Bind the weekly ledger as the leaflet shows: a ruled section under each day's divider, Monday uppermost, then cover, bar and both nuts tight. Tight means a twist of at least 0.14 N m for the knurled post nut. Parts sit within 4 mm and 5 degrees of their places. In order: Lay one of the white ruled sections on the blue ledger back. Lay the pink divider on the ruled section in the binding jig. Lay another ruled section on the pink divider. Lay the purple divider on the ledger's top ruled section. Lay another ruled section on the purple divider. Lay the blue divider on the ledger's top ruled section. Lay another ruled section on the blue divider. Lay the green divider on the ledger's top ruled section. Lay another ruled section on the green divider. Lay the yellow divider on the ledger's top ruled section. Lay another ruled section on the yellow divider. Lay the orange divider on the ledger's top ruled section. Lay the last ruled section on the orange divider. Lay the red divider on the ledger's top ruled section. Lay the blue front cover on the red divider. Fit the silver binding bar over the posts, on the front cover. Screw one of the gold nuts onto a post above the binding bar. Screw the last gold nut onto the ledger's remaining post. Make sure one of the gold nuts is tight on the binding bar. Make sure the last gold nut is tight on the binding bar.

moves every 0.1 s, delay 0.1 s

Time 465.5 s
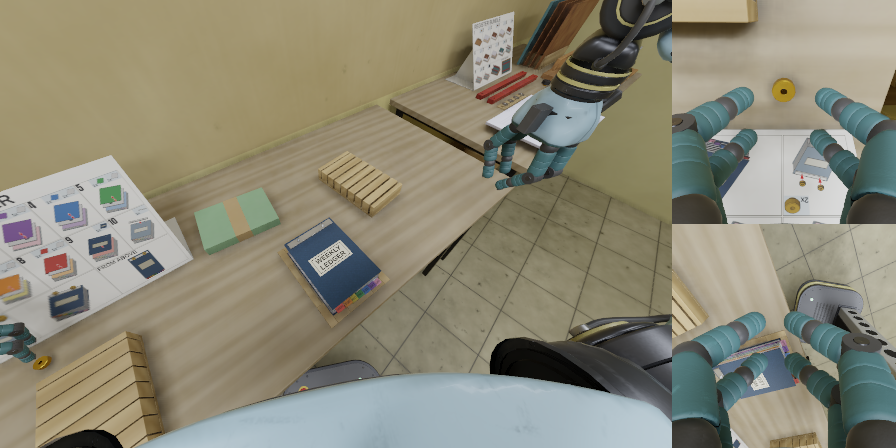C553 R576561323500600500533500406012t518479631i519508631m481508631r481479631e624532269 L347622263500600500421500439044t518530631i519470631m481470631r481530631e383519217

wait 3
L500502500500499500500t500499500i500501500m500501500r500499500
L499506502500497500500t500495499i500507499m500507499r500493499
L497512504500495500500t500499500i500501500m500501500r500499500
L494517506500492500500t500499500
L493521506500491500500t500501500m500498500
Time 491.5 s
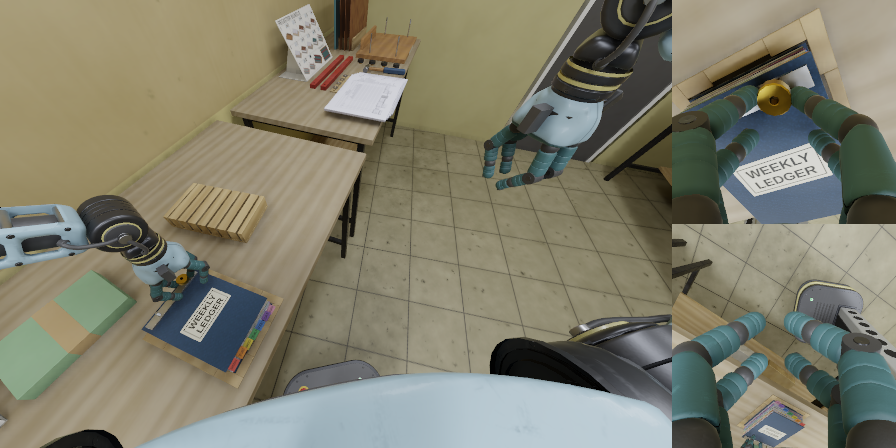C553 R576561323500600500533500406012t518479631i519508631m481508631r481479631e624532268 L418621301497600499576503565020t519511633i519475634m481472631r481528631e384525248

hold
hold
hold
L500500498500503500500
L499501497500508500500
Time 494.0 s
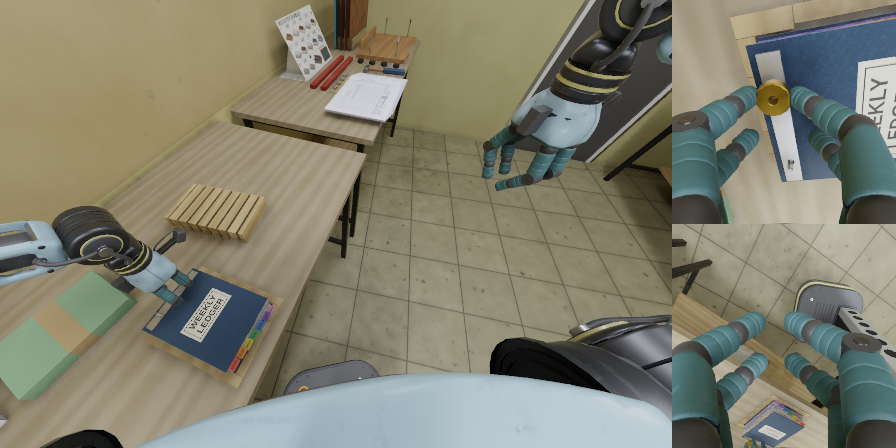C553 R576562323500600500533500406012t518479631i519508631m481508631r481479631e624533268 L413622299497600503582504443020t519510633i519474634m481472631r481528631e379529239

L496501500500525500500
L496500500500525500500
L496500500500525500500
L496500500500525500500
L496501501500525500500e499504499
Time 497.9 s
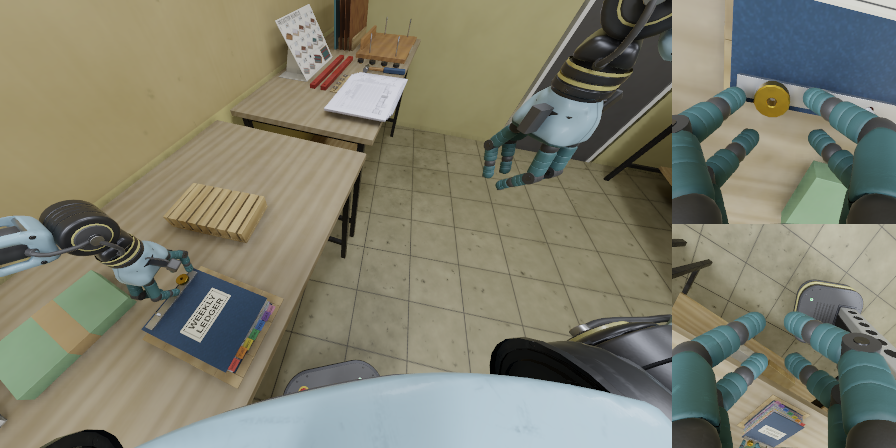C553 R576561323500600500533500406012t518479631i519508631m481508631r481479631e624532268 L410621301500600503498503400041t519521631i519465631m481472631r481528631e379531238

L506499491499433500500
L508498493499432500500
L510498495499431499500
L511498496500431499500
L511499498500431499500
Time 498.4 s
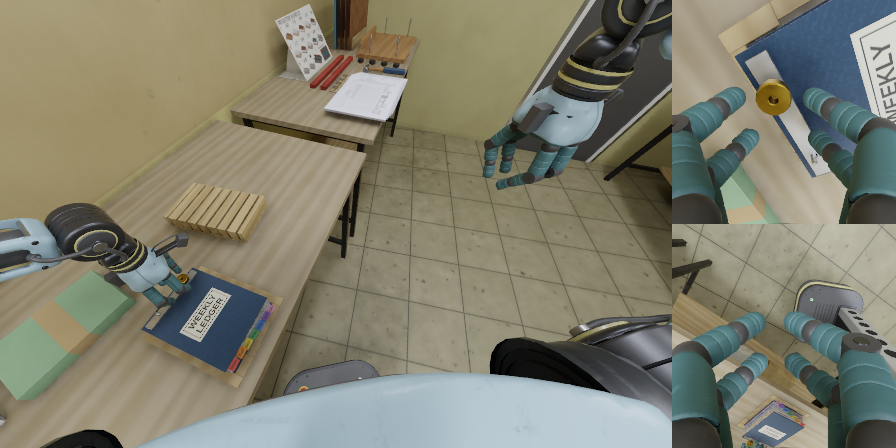C553 R576561323500600500533500406012t518479631i519508631m481508631r481479631e624532268 L413621299499600501579502439041t519521631i519465631m481472631r481528631e380528240

L510499499500431499500
L510500501500431499500e504495511
L509500503500431499500
L508500505500431499500
L507500507500431499500
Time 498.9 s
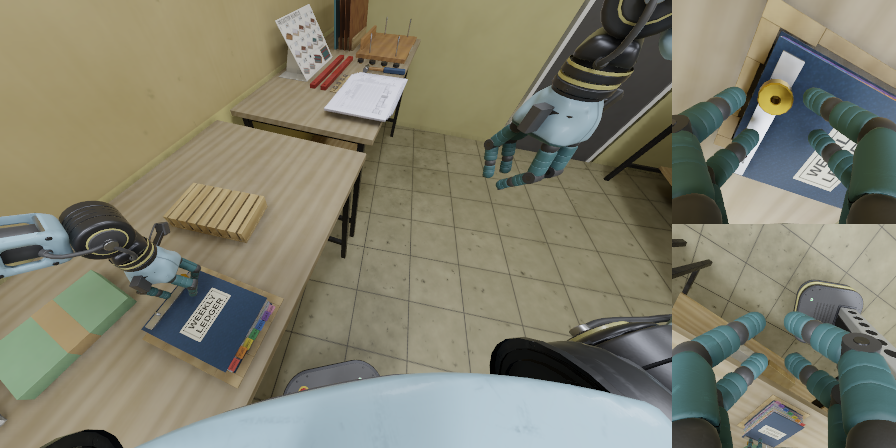C553 R576561323500600500533500406012t518479631i519508631m481508631r481479631e624532268 L416621300499600500596501528041t519521631i519465631m481472631r481528631e382526244

L506500508500431499500
L504500509501432499500
L503500509501432499500
L500499509501431500500
L498499509500431500500e506495510
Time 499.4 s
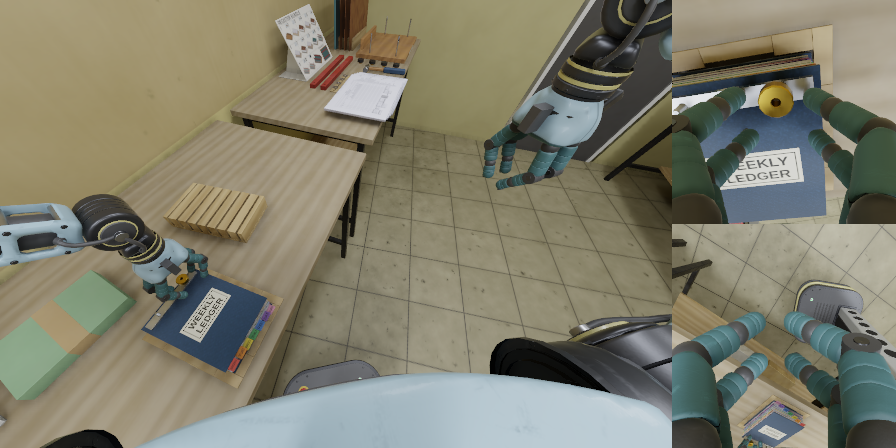C553 R576561323500600500533500406012t518479631i519508631m481508631r481479631e624532268 L417621303500600500534500594041t519521631i519465631m481472631r481528631e385523249

L496499509500431500500
L495499509500431500500
L493499507500431500500
L492499505500431500500
L490499503500432500500
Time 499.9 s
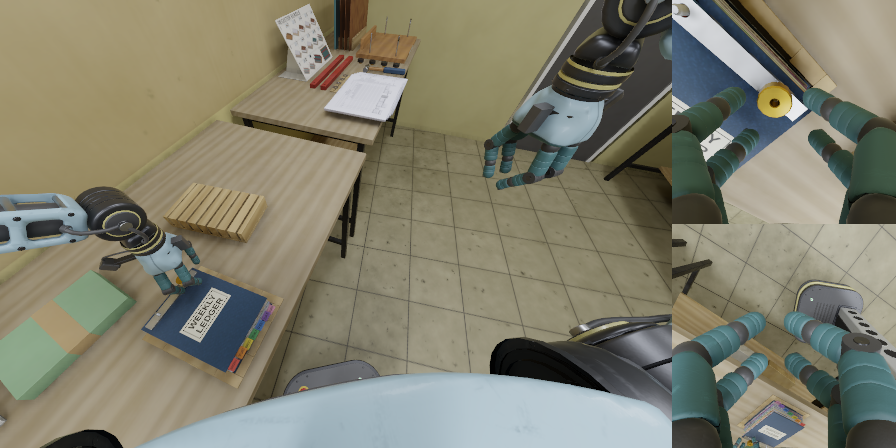C553 R576561323500600500533500406012t518479631i519508631m481508631r481479631e624532268 L416621306500600500443500582041t519521631i519465631m481472631r481528631e387520252

L489499501500432500500e503494501
L489499499500432500500
L490499498500431500500
L490500496500431500500
L490499495500433500500
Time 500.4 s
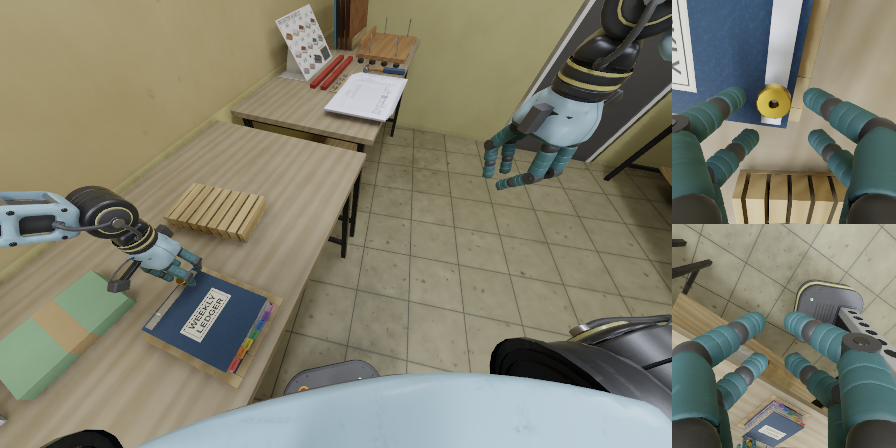C553 R576561323500600500533500406012t518479631i519508631m481508631r481479631e624532268 L412621306500600500400500502041t519521631i519465631m481472631r481528631e389517252

L492500494500442500500
L494499494500454500500e504493499
L497500495500471500500
hold
L499500498500494500500
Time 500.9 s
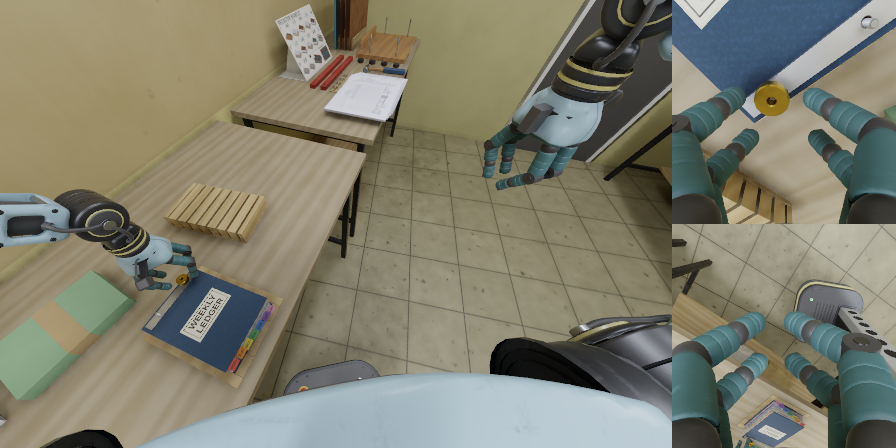C553 R576561323500600500533500406012t518479631i519508631m481508631r481479631e624532268 L410621305500600501416500446041t519521631i519465631m481472631r481528631e390514252

hold
L500499499
hold
L500499499500498500500
L500500499500493500500
L500500499500488500500
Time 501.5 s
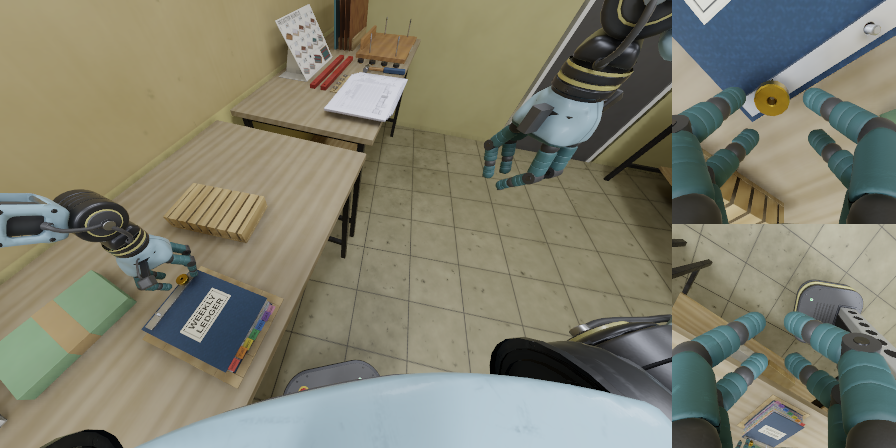C553 R576561323500600500533500406012t518479631i519508631m481508631r481479631e624532268 L410621305500600500418500442041t519521631i519465631m481472631r481528631e390514252

L500500498500486500500
L500500498500487500500
hold
hold
hold
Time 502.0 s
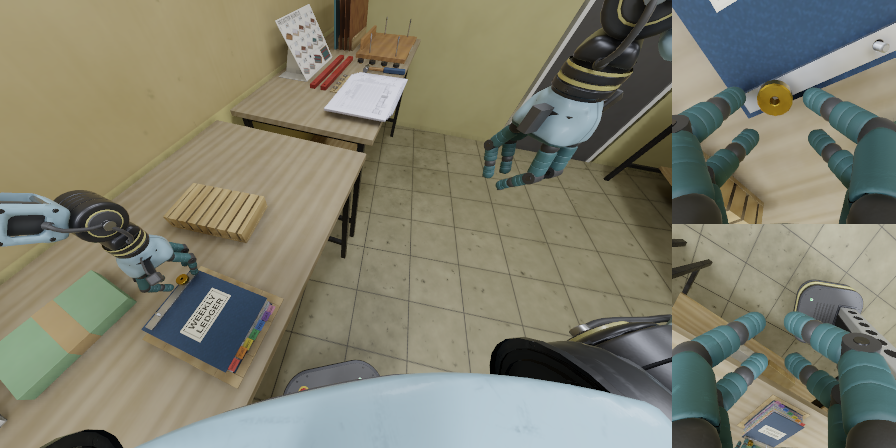C553 R576561323500600500533500406012t518479631i519508631m481508631r481479631e624532268 L410621305500600500428500431041t519521631i519465631m481472631r481528631e391513252

hold
Lt500493500i500509500
Lt500487500i500507502
Lt500486499i500509501
Li500510500
L500499499t500489497i500511499
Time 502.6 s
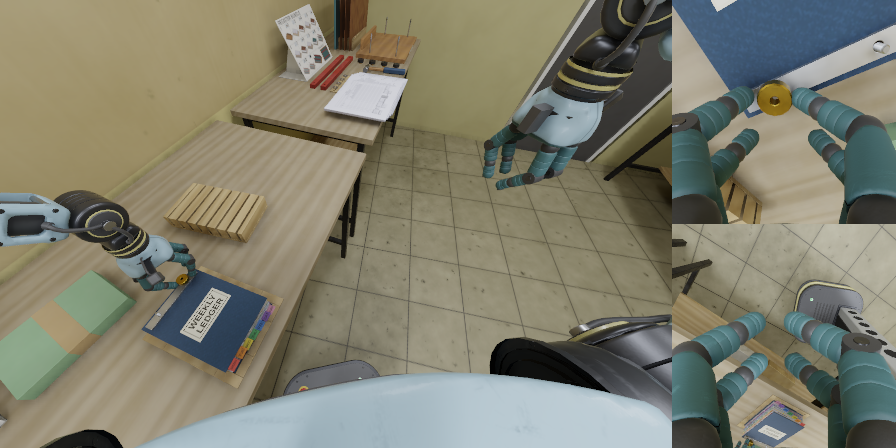C553 R576561323500600500533500406012t518479631i519508631m481508631r481479631e624532268 L410621305500600500428500431022t519511631i519472632m481472631r481528631e391513252

Lt500485495i500512498
Lt500482493i500512498
Lt500480491
Lt500479489
Lt500479487i500514497
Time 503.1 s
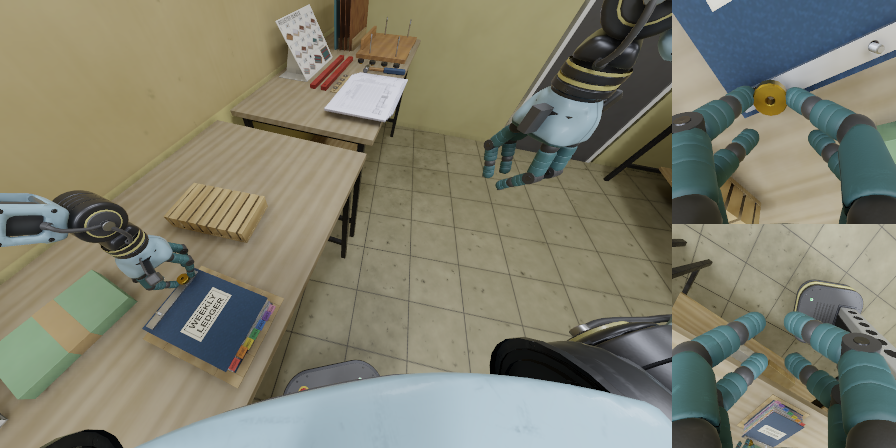C553 R576561323500600500533500406012t518479631i519508631m481508631r481479631e624532269 L410621305500600500428500431020t518507631i519471633m481472631r481528631e392513252

hold
hold
hold
L503499502501505501500
L504499503501512501500
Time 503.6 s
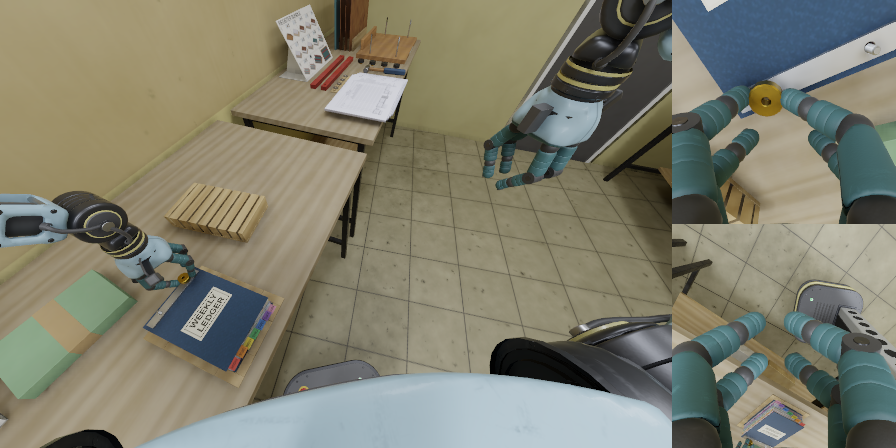C553 R576561323501600500533500406012t518479631i519508631m481508631r481479631e624532269 L410621305500600500428500431019t518505630i519469633m481472631r481528631e392513252

L505499505500522500500
L506498506500529500500
L507498506500534500500
L508498506500537500500
L509498505500538500500
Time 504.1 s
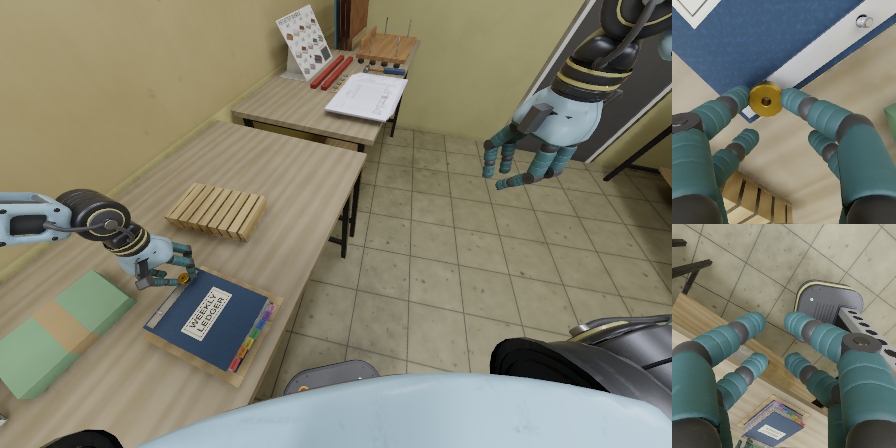C553 R576561323501600500533500406012t518479631i519508631m481508631r481479631e624532268 L411621306500600500409500458019t519505630i519469633m481472631r481528631e391515253

L510498504500538500500
L510498503501538500500
L511498502501538500500
L511498500500538500500
L511498499500538500500e496508501
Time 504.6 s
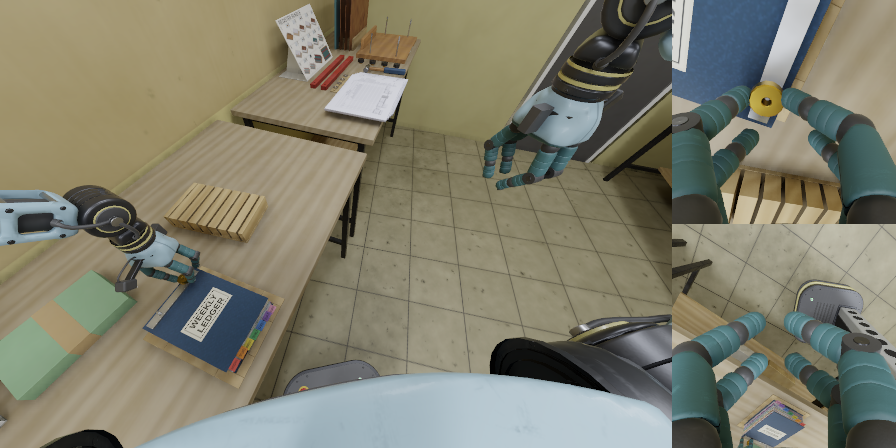C553 R576561323501600500533500406012t518479631i519508631m481508631r481479631e625532268 L412621307500600501400500509019t519505630i519469633m481472631r481528631e390518253

L511498498500538500500
L511499497500538500500
L511499496500538500500
L511499496500538500500
L510499496500538500500
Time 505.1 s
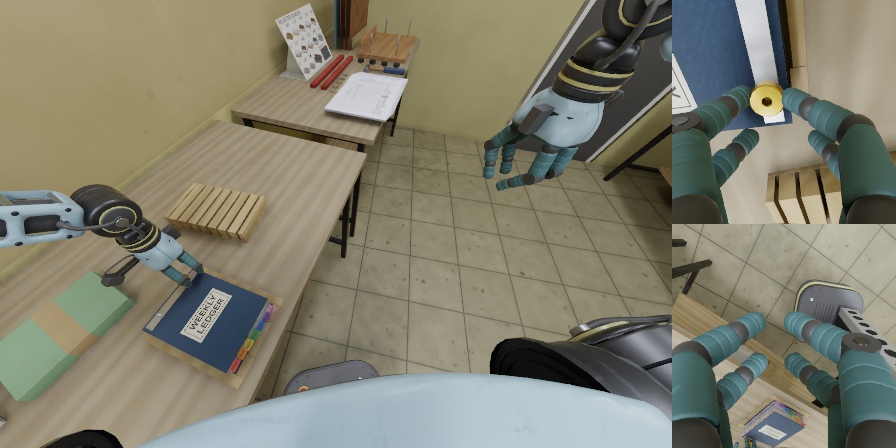C553 R576561323501600500533500406012t518479631i519508631m481508631r481479631e625533268 L414621307500600501418500558019t519505630i519470633m481472631r481528631e388520252

L510499495500537500500
L509499494500537500500
L508499492500537500500
L507499491500538500500
L506499490500538500500
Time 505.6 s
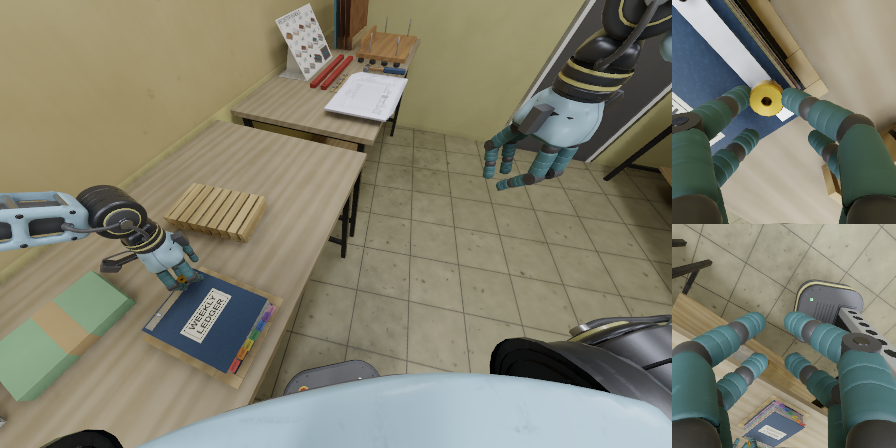C553 R576561323500600500533500406012t518479631i519508631m481508631r481479631e624533267 L416621307501600501457500591019t519505630i519470633m481472631r481528631e387521251

L505498490500538500500
L505498490500538500500
L504499490500538501500
L503499489500538501500e496506495
L501499489500538501500
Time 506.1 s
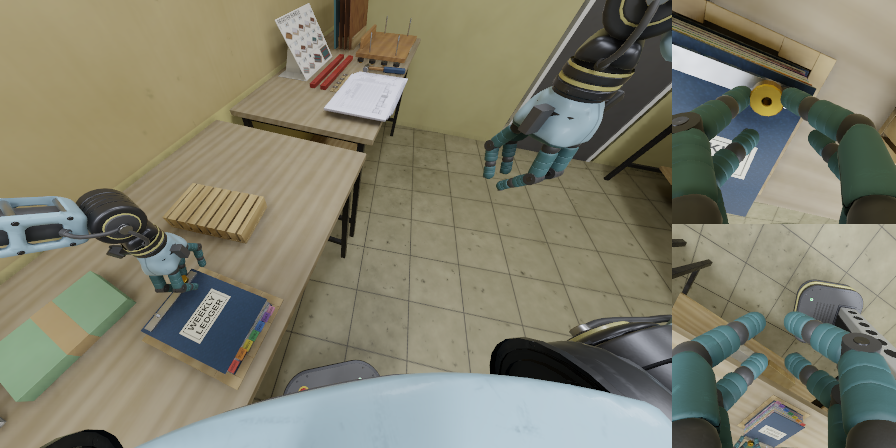C553 R576562322500600500533500406012t518479631i519508631m481508631r481479631e624533267 L418621305501600501508499600019t519505630i519470633m481472631r481528631e385523250

L500499489499538500500
L499499489499538500500
L498499490499538500500
L497499490500537500500
L496499490500537500500
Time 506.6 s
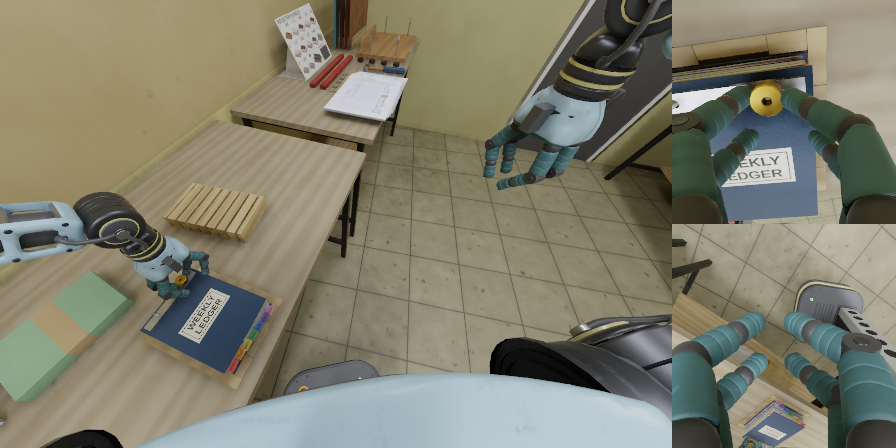C553 R576561323500600500533500406012t518479631i519508631m481508631r481479631e623532267 L418620303501600500557500582019t519505630i519469633m481472631r481528631e383524247

L495500491500537500500
L494500491500538501500
L493500492500538501500
L493499492500538501500
L492499493500538500500
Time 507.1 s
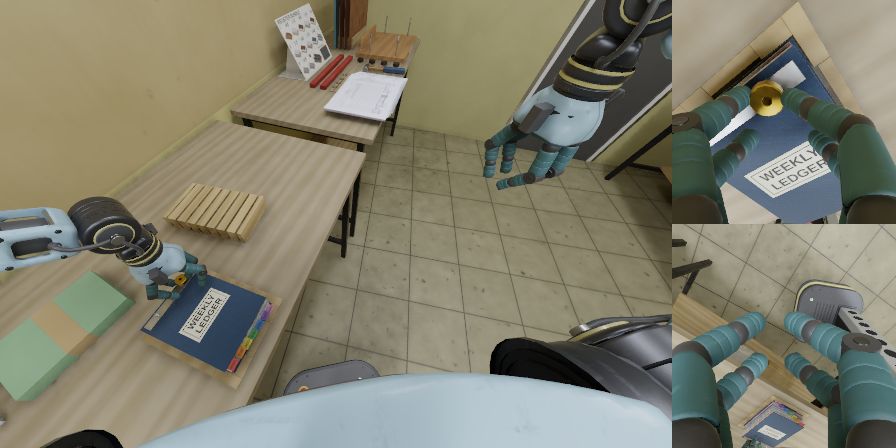C553 R576561323500600500533500406012t518479631i519508631m481508631r481479631e623532268 L417621301500600500590500543019t519505630i519469633m481472631r481528631e382526245

L491498494500538500500
L490498495500538500500
L490499496500538501500
L490499497500538501500
L490499498501537501500
